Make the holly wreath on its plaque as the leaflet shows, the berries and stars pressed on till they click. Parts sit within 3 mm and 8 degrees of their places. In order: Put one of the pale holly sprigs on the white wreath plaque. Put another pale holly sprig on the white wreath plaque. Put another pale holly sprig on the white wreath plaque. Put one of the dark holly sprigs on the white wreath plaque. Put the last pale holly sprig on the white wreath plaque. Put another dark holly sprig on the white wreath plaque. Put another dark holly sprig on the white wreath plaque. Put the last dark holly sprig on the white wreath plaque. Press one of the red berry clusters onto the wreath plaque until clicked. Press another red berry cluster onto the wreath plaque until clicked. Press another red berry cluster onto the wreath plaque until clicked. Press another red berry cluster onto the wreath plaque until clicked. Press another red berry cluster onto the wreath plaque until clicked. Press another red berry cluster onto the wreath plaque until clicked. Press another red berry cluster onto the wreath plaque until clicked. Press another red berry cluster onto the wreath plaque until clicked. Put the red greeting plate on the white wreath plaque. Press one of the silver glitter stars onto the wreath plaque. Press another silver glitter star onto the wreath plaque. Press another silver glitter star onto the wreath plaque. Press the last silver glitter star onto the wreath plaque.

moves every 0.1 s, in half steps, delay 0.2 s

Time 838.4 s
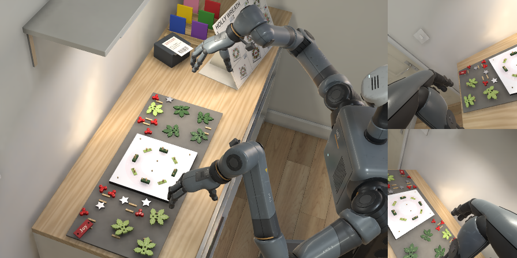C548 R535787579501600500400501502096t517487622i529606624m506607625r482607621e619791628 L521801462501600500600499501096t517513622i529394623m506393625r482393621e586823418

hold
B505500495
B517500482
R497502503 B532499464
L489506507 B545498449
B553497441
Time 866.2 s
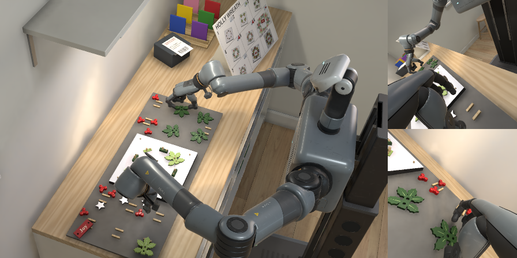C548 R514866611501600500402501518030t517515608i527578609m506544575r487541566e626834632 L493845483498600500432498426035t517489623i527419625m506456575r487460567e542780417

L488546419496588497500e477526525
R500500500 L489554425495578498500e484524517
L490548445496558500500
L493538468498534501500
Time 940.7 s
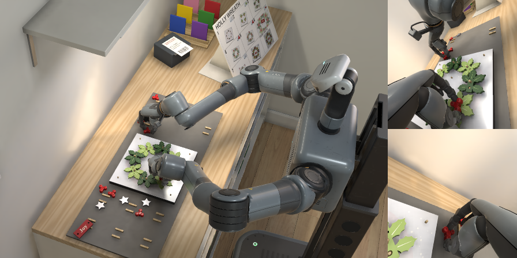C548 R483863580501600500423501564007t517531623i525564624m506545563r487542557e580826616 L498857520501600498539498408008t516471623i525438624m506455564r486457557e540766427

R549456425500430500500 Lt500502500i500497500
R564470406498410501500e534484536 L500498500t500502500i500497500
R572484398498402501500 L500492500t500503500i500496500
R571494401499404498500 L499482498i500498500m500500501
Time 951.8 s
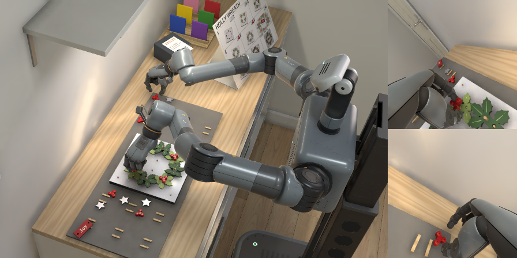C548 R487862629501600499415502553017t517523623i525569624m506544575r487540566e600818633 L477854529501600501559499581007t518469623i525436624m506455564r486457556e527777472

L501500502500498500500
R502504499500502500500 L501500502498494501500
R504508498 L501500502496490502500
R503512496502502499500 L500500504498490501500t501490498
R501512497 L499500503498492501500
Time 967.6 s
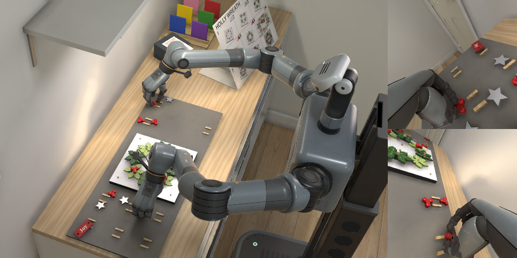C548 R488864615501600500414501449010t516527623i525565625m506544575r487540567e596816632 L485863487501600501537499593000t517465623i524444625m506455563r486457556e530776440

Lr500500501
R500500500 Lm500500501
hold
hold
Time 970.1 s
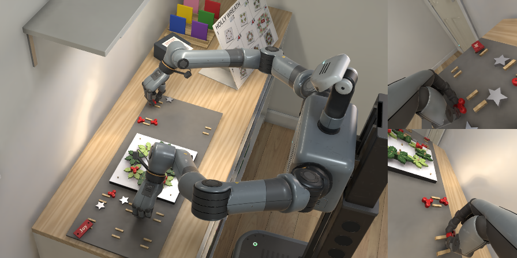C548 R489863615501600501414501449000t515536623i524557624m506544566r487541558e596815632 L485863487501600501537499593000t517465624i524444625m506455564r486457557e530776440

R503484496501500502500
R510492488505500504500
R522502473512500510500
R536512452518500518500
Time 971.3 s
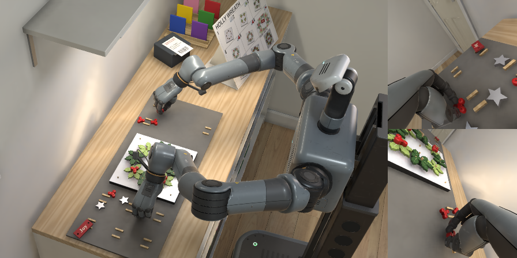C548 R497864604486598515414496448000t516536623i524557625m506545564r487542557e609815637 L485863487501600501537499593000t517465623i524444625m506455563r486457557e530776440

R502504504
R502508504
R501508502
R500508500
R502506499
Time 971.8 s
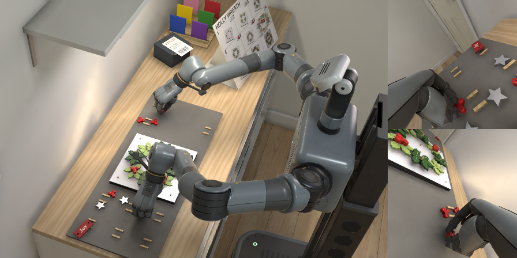C548 R497865604486598515414496448000t516536623i524557625m506545564r487542557e610815637 L485863487501600501537499593000t517465623i524444625m506455563r486457557e530776440

R503506501
R501506502
R501506502
hold
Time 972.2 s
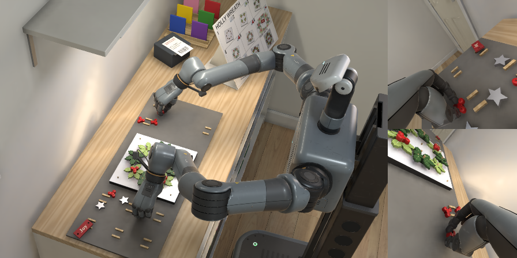C548 R497866604486598515414496448000t516536623i524557625m506545564r487542557e610816637 L485863487501600501537499593000t517465623i524444625m506455563r486457557e530776440

R500500500
hold
hold
Rt504509497r500501499
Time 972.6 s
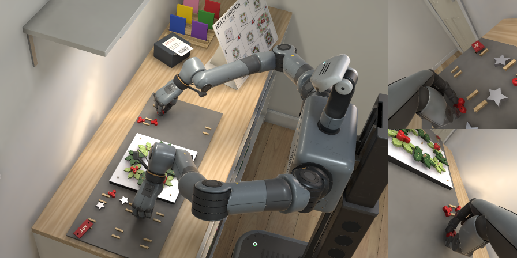C548 R497867604486598515414496448000t516536623i524557625m506545564r487542557e610816637 L485863487501600501537499593000t517465623i524444625m506455563r486457557e530776440

hold
hold
R500498500t502506498i499494498
R502496499t501502500i500498500
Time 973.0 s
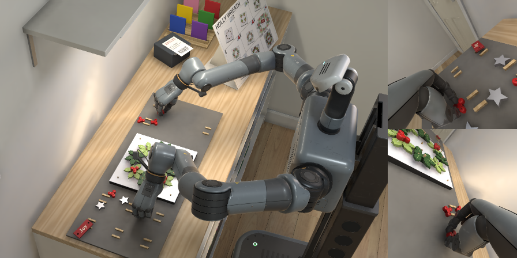C548 R497867604486598515414496448000t516536623i524557625m506545564r486543556e610816637 L485863487501600501537499593000t517465623i524444625m506455563r486457557e530776440

R500490500t500499500i500501500
R500486500t500499500i500501500
R498478501t500498500i500502500
R500472500t500498500i500502500
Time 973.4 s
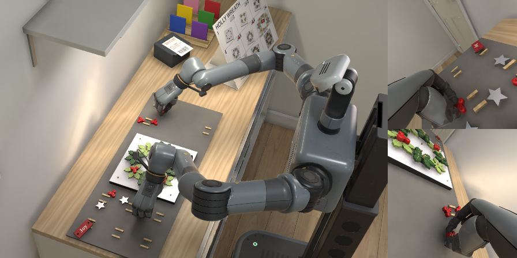C548 R497865604486598515414496448001t516535624i525559625m506545564r486543556e610815637 L485863487501600501537499593000t517465623i524444625m506455563r486457557e530776440

R499468498t500493500i501506500m500499502r500499502
R499470498t500488500i501511500m500500506r500499505
R500476500m500498507r500499505
R500482500m500499507r500499505
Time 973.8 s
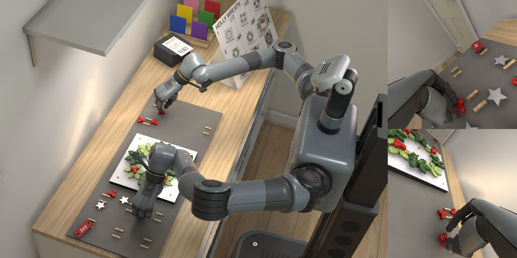C548 R497859604486598515414496448006t516530624i525563625m506544565r486542557e609813637 L485863487501600501537499593000t517465623i524444625m506455563r486457557e530776440

R500490500m500500505r500499505
Rt501499500m500501504r500499505
Rt501500500r500499504
hold
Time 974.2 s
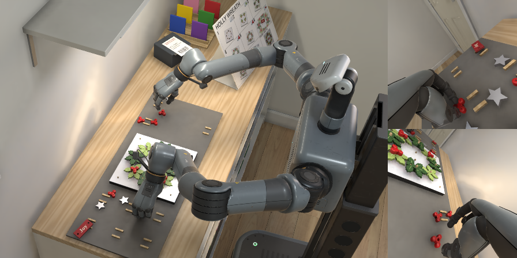C548 R497856604486598515414496448019t516522624i526571625m506543573r487541564e609812638 L485863487501600501537499593000t517465623i524444625m506455563r486457557e530776440

Rt500501500i500498500 L500498500
R497500495498494496500t500505499i499495499m500500499r500500499 L501486502
R490500485495486494500t500502500i500499500m500500501r500500501 L499472507500502500500
R478500471491472487500r500500501 L499458530500510500500
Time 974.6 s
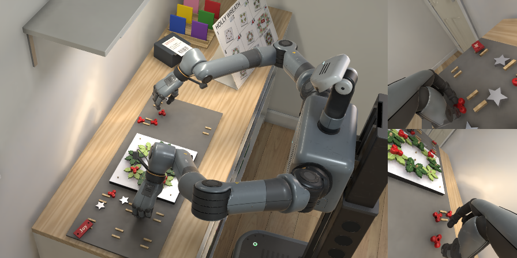C548 R497856604486598515415496448018t517522624i526570625m506544575r487540567e609812638 L485863487501600501537499593000t517465623i524444625m506455563r486457557e530776440

R467502458486458480500m500500501r500500501 L500448556500520500500
R466512455486456480500t500499500 L502452591500530500500
R471524461489464483500 L504466617500538500500e486486570
R484528477495478489500 L505480628500542500500e486492579
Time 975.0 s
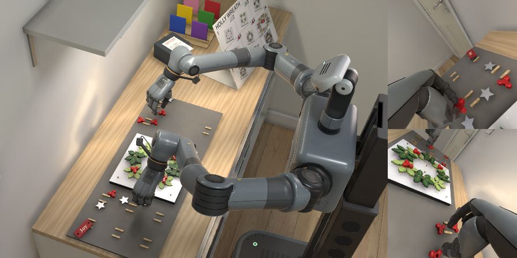C548 R492857595496600503432500426016t517524624i526569625m506544575r487540567e594814631 L485852499501600501549498587000t517465623i524444625m506455563r486457557e530772445

R496524493 L505490628500542500500t501491497e487504581
R500514500 L505498628500544500500t501490496i499508497e491512579
L503502629503544501500t502489496i499510497e496512581
R500500500 L497508618503540501500t503489496i499511496
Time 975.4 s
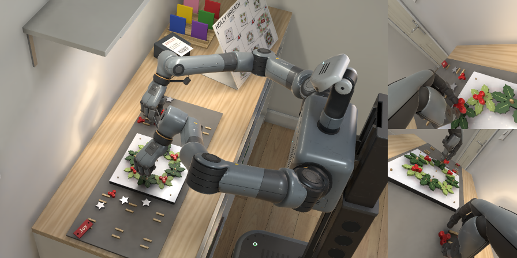C548 R491862592501600501440501420017t517523623i526569625m506544575r487540567e588816627 L485849527502600500574499567000t516464623i524443625m506455563r486457557e527772463

L494510602501536502500i499512495
L497516569503524501500i499512495
L498518535503514501500
L498512510
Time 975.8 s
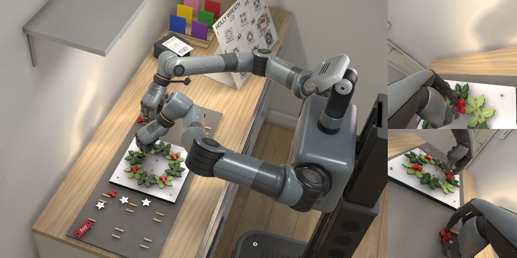C548 R491862593501600501440501420017t517523623i526569625m506544575r487540567e589816627 L484852549502600500589499546000t516464623i524444625m506455563r486457557e527776477

Lt503492498i500507498r500500499
L500500500t503496499i500504499
Lm500500501r500500501
Lt502496499m500500502r500501502
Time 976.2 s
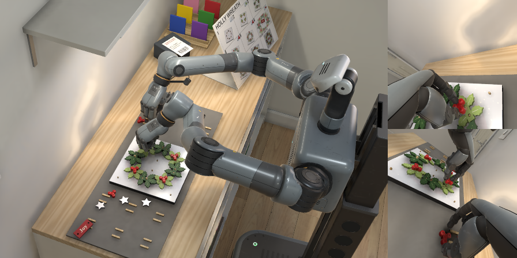C548 R490862592501600501440501420017t517523623i526569625m506544575r487540567e588816627 L484853550502600500590499544000t516464623i524443625m506455563r486457557e527777478

R500502500 L503500501500492504500
R499506498 L504500503500484509500
R497510499 L503500505501484511500
R498512501 L503502505502488508500
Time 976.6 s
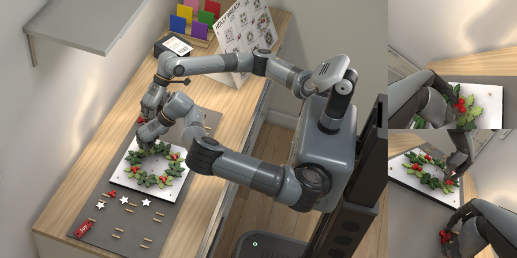C548 R490863592501600501440501420017t517523623i526569625m506544575r487540567e588816627 L484853551498600500587501549000t517465623i524443625m506455565r487458558e528778480

R500512500 L501504502500492504500
R500510500 L501506502t501495499i499506498
R500508500 L501508502t501494498
R500506500 L500508500i499507497
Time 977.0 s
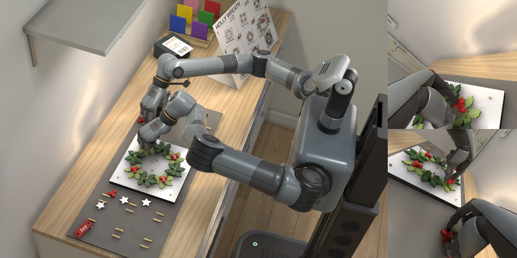C548 R490865592501600501440501420017t517523623i526569625m506544575r487540567e588817627 L485854552494600501584505554000t517465623i524443625m506455565r487458558e528779482

R500504500 L500506500m500500499r500499499
L500504500
Lt502493498
Lm500500499r500500499
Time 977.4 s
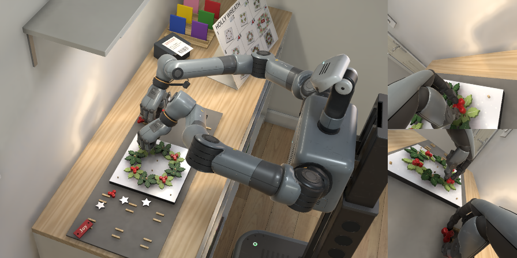C548 R490866592501600501440501420017t517523623i526569625m506544575r487540567e588817627 L485855552494600500584505554000t516465623i524443625m506455565r487458558e528779482

Li499507498
hold
Rt500501500i500498500 Lt502491498i499509497
Rt500505500i499495500 L500504500t503490497i499511496
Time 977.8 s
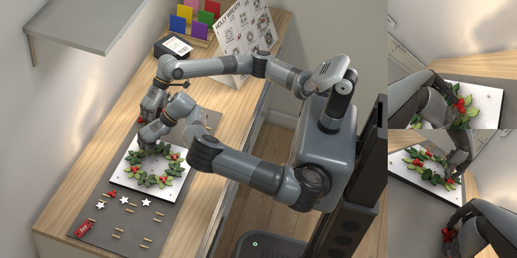C548 R490866592501600501440501420017t517523623i526569625m506544575r487540567e588817627 L485855552494600500584505554000t516464623i524443625m506455564r486457557e528780482

Ri499494500 L500510500
Ri499494500 L498512501t503489496i499512495
Rt500504500i499494500 L498510501t503491497i499510496e501502506
Rt500499500i500498499 L501508502t503490497i499511496e502498504
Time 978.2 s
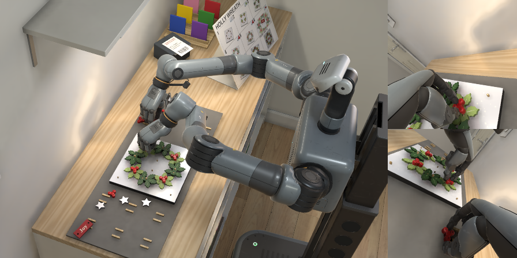C548 R490866592501600501440501420010t517527623i525564625m506544575r487540567e588817627 L485857552494600500584505554000t516464623i524444625m506455564r486457557e528780483

Rt501504499i500495498m500500499r500500499 L501508502t504488497
Rt501509498i499491497m500500497r500500497 L501506502
Rt502514496i499488496 L501502502i499512495
Rm500500497r500500497
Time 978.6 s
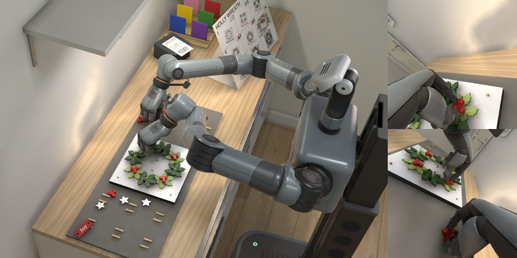C548 R490866592501600501440501420009t517527623i525562625m506544575r487540567e588817627 L485857552494600501584505554000t516464623i524444625m506455564r486457557e528780483

Rt502513497i499488496m500500497r500500497 L500502500
Rm500500497r500500497
Rm500500497r500500497
Rm500500497r500500497 L501502502t503491497i499510496
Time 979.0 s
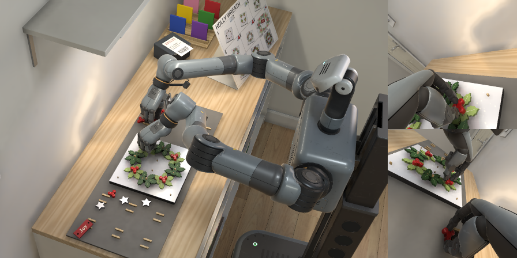C548 R490866592501600501440501420007t516529623i525561625m506544570r487540562e588817627 L485857552494600501584505554000t516464623i524444625m506455564r486457557e528780483

Lt502496499i500504499
Rt503512497m500500497r500501497 Lt500501500i500499500
hold
Rm500500497 Lt500502500i500499500
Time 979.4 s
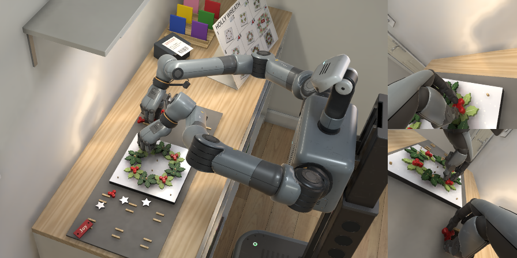C548 R490866592501600501440501420007t515529623i525561625m506544568r487540560e588817627 L485857552494600501584505554000t516464623i524443625m506455564r486457557e528780483

Rm500500497r500501499 Lt500503500i500498500
Lt501505500i501495499m500500501
Lt501513500i501489499m500501505r500501505
Lt502515501i501489500m500502507
Lt502515501i500493501m500501508r500501505
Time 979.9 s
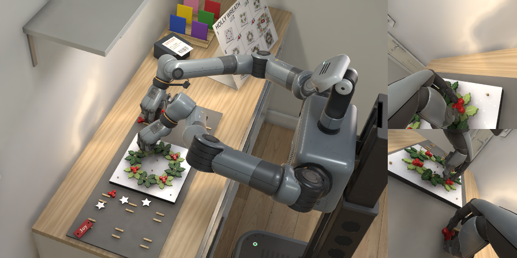C548 R490866592501600501440501420007t515529623i525561625m506544564r487542557e588817627 L485857552494600501584505554003t515466622i525439625m506455564r486457557e528780483

L500500500t502512501i500498501m500500506r500501505
L501492502m500499504r500501505
L504482503t501509501i500501500r500501504
L501470497500506500500
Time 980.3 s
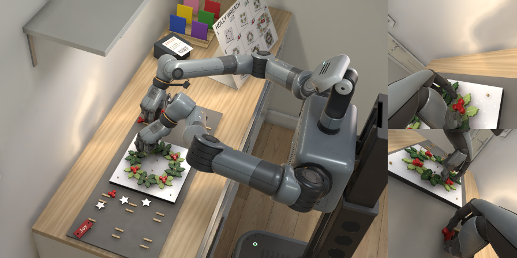C548 R490866592501600501440501420007t515529623i525561625m506544563r487542557e588817627 L485857551494600500584505554017t517477623i526430625m506456573r487459563e528780483

L492464484500514500500m500500501
Rt504512497m500501500r500501499 L469470457501536497500t499495500
L451486431500560496500t499493500e494470386
R501490497 L441498407500578496500t499493500e503476357
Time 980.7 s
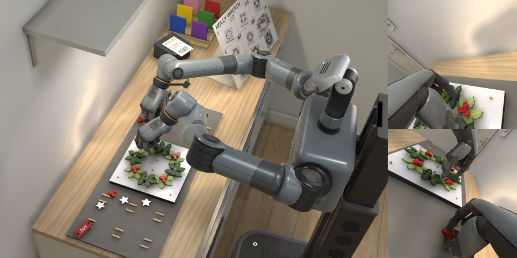C548 R490866593501600501440501420007t515529623i525561625m506544563r487542557e588817627 L483850550494600501588504547025t518485624i526431625m506456574r487460566e527775474

R502476495 L437500395498590496500e517486345
R506460477500508500500 L437506391498594496500t500498500e527498360
R510450454500516500500 L436512393497592495500e533494393
R515456441500520500500 L448520412498576496500e524492441
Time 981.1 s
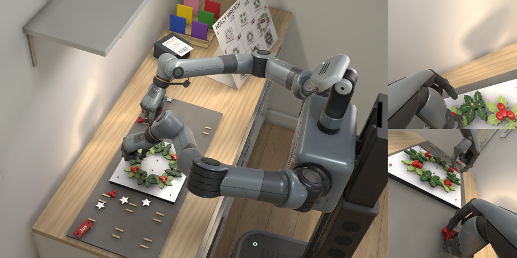C548 R490863592501600501439501421007t516529623i525561625m506545563r486543556e589816628 L470850530499600501599501488017t517477624i526431625m506456575r487460566e530772444

R516472438498522501500 L461524437500558500500e512494476
R519482441498522501500 L468528451498546501500
R521488435500524500500 L473528460498538501500
R527494417500530500500 L479528468500528500500
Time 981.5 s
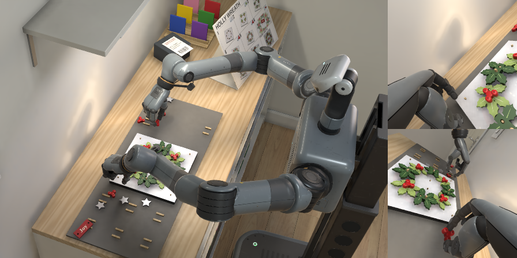C548 R493855578501600500427501431007t516529623i525561625m506545563r486543556e591814630 L460855513501600499580499440017t517477624i526431625m506456575r487460566e533771437

R530502404500534500500 L486524478500518500500
R523504417500530500500 L495512489498510501500
R513504442498522501500 L499502498
R506506472
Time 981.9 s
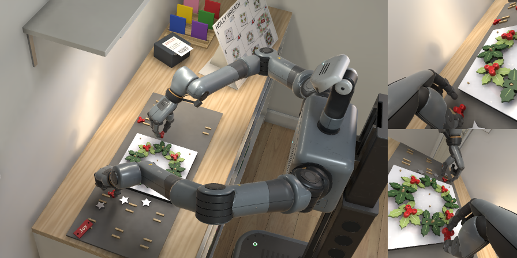C548 R498854560501600501414501449007t516529623i525561625m506545563r486543556e590817628 L456860508501600499567499426017t517477624i526431625m506456575r487460566e532775436

R502508490
R500506500500500500500
hold
hold
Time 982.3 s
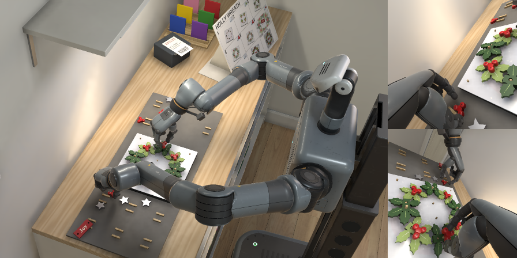C548 R499855555500600500410500455007t516529623i525561625m506545563r486543556e589819626 L456860508500600499567499426017t517477624i526431625m506456575r487460566e532775436

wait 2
R500500500500502500500
R501500497501508502500 L500502496
R501502497501512502500 L499504494
R500504500 L500508496
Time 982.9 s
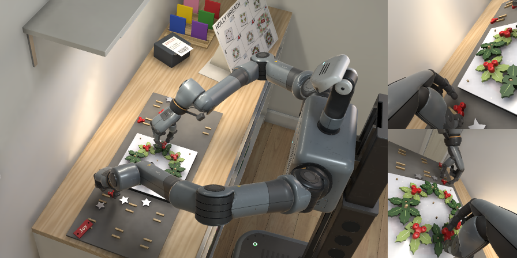C548 R499855555500600500410500457007t516529623i525561625m506545563r486543556e589820626 L456860508500600498567499425017t517477624i526431625m506456575r487460566e532775436

R500506500 L501508497
R498506501 L499508498
R498506501 L500506500
L500504500
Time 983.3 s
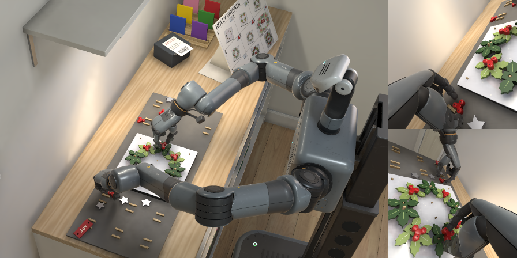C548 R499856555500600500408500461007t516529623i525561625m506545563r486543556e589820626 L456862507501600498567498426017t517477624i526431625m506456575r487460566e532776436

R500504500 L500504500
hold
L500502500
hold
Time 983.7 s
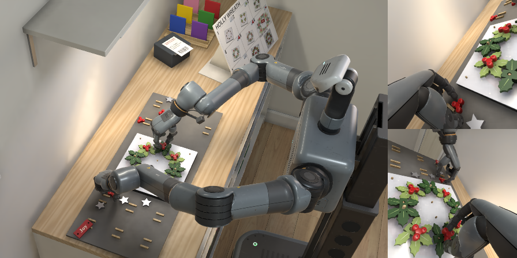C548 R499857555499600501408500461007t516529623i525561625m506545563r486543556e589821626 L456863507500600499567499426017t517477624i526431625m506456575r487460566e532776436

hold
hold
R500498500
R501494502
R501492502502502504500
